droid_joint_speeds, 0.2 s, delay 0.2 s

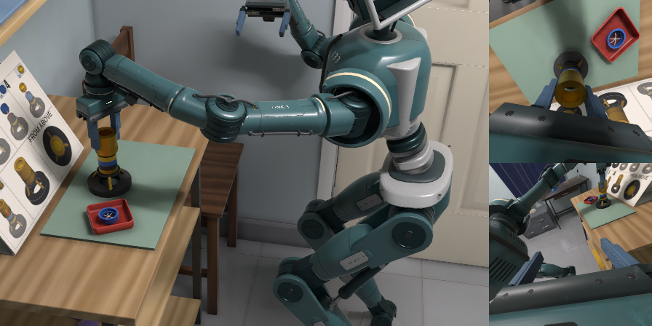R joints 47 31 -8 119 -69 92 -14, 362 -96 223, -8 92 -38, 99 4 -11, 110. L joints 101 44 -83 50 -93 106 164, 571 415 137, 0 0 -100, 39 92 0, 50. Torso joints 258. Base. Camera -174 1726 1090, 25 -79 -56, -95 -31 2

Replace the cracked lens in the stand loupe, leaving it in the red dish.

[0.00, 0.00, 0.00, 0.00, 0.00, 0.00, 0.00, 0.00, -0.02, 0.01, 0.00, 0.00, 0.00, -0.03, -0.01, 0.64, 0.000, 0.000, 0.000, 0.00]
